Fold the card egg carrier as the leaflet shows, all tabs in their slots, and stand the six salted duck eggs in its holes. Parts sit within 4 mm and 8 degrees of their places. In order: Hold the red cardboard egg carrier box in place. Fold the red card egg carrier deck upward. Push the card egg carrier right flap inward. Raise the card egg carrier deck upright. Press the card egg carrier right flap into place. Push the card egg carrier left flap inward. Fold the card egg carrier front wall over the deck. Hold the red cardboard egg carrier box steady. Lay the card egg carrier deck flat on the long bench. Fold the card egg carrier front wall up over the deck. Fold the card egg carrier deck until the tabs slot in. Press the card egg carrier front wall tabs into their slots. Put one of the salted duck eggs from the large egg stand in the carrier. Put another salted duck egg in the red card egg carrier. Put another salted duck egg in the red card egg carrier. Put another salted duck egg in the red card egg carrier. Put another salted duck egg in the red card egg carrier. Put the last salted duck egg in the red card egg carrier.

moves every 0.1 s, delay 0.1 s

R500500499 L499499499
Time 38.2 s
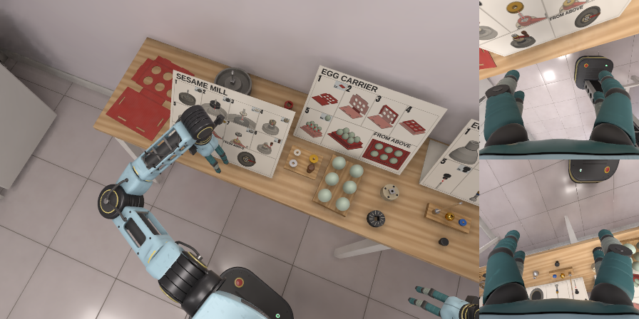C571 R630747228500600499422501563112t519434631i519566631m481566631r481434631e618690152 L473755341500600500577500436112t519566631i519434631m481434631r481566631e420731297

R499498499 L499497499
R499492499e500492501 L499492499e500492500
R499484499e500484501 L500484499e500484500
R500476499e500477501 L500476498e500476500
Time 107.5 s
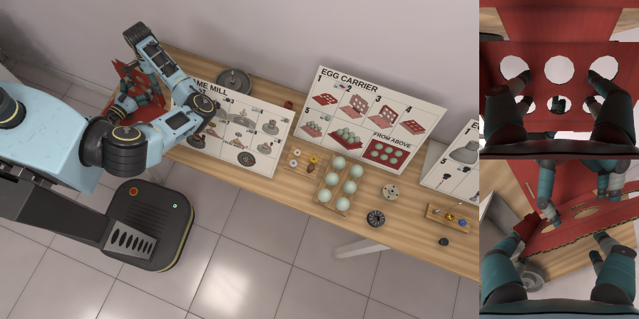C571 R423773421501600499440501580102t518440631i519558631m481558631r481442631e468725361 L408787423551509586414499551072t520544631i519455632m481454631r481546632e311750375

Rt501505501 Li506538493m506540493r506460493
Rt501506501 Li506538493m506540493r506460493
Li506538493m506540493r506460493
Li506538493m506540493r506460493
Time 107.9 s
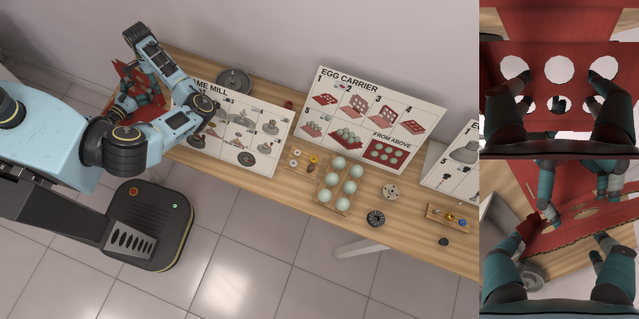C571 R423773421501600499440501580100t519441631i519558631m481558631r481442631e468725361 L408787424551509586414499551073t520544631i519455632m481454631r481546632e311750375

Li506538493m506540493r506460493
Li506538493m506540493r506460493
Li507538493m506540493r506460493
Li507538493m506540493r507460493
R499499499 Li507538493m506540493r507460493
R501499499 Li507538493m506540493r507460493
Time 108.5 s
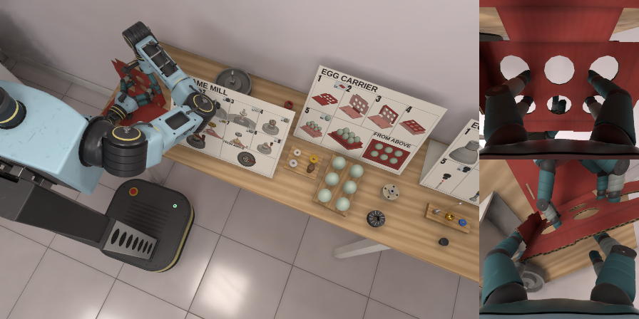C571 R423773421501600499440501580100t519442631i519558631m481558631r481442631e468725361 L408787424551509586414499551073t520544631i519455632m481454631r481546632e311750375

R504499498 Li507538493m506540493r507460493
R506499499 Li507538493m506540493r507460493
R505499499 Li507538493m507540493r507460493
R503499499 Li507538493m507540493r507460493
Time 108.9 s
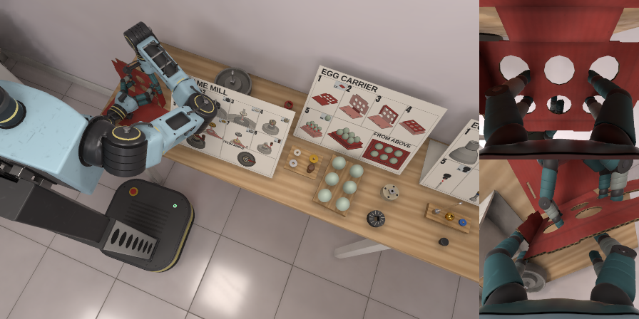C571 R425773421500600499440501580098t519444632i519558631m481558631r481442631e470725360 L408787424551509586414499551072t520544631i519455632m481454631r481546632e311750375

Rt501502500 Li507538493m507540493r507460493
R500499499500500500500t501501500 Lt497476498i507538493m507540493r507460493
Li507538493m507540493r507460493
R499499500t500499500 Li507538493m507540493r507460493
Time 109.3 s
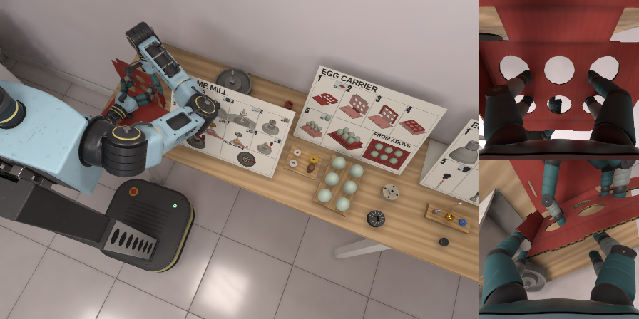C571 R425773421500600499440501580097t520444631i519558631m481558631r481442631e470725360 L408787424551509586414499551072t520544631i519455632m481454631r481546632e312750375

Li507538493m507540493r507460493
Li507538493m507540493r507460493
Li507538493m507540493r507460493
Li507538493m507540493r507460493
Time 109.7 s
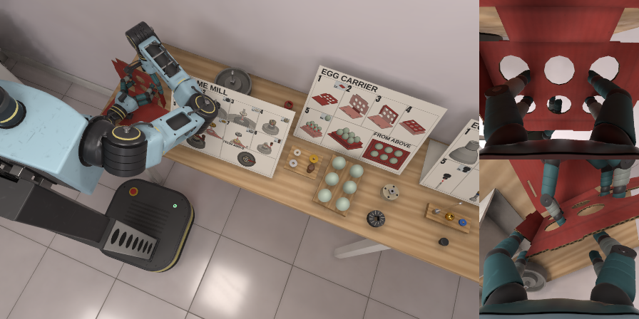C571 R425773421500600499440501580099t519443631i519558631m481558631r481442631e470725360 L408787424551509586414499551073t519544631i519455632m481454631r481546632e312750375

Rt499500500 Li507538493m507540493r507460493
Li507538493m507540493r507460493
R498499499 Li507538493m507540493r507460493
R495500499 Li507538493m507540493r507460493
R493499499 Li508538493m507540493r507460493
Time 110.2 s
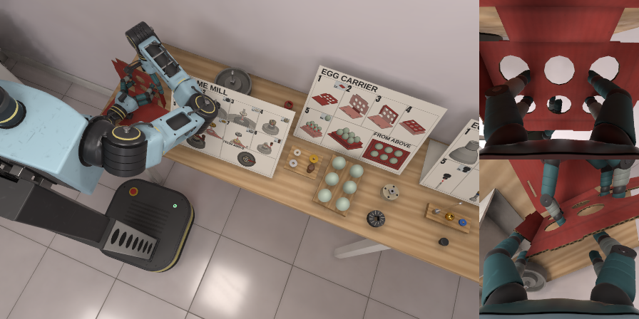C571 R425773421500600499440501580100t518442631i519558631m481558631r481442631e470725360 L408787424551509586414499551072t519544631i519455632m481454631r481546632e312750375

R491499500t501501500 Li508538493m507540493r507460493
R490499501 Li508538493m507540493r508460493
R491499502 Li508538493m507540493r508460493
R491499502 Li508538493m507540493r508460493
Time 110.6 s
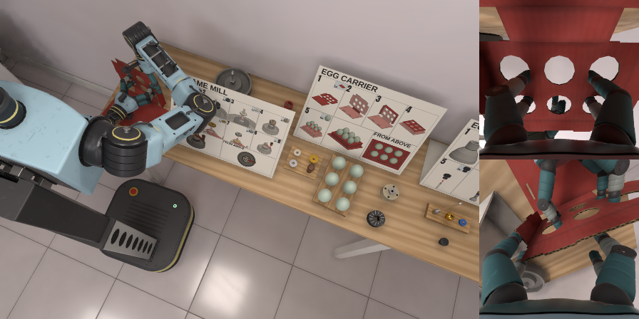C571 R423773421500600499440501580102t518440631i519558631m481558631r481442631e468725361 L408787424551509586414499551072t519544631i519455632m481454631r481546632e311750375

R492500503500500500500t501504501 Li508538493m507540493r508460493
R493500503500499500500 Li508538493m507540493r508460493
R494500502t501506501 Li508538493m507540493r508460493
R496499501500499500500 Li508538493m507540493r508460493
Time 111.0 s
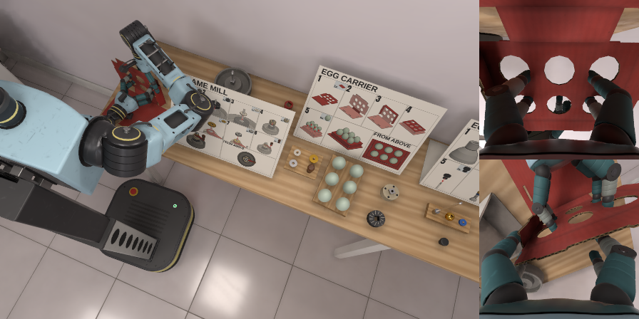C571 R421773422501600499439501579103t518439630i519558631m481558631r481442631e466725362 L408787424551509586414499551073t519544631i519455632m481454631r481546632e312750375

Rt501507502 Li508538493m508540493r508460493
Li508538493m508540493r508460493
Rt501506502 Li508538493m508540493r508460493
Rt501506502 Li508538493m508540493r508460493
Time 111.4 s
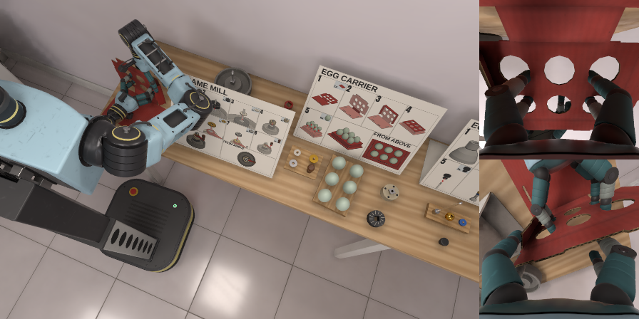C571 R420773423501600499438501579101t519441631i519558631m481558631r481442631e466725363 L408787424550509586414499551073t519544631i519455632m481454631r481546632e312750375

Li508538493m508540493r508460493
Rt500506501 Li508538493m508540493r508460493
Li508538493m508540493r508460493
Li508538493m508540493r508460493
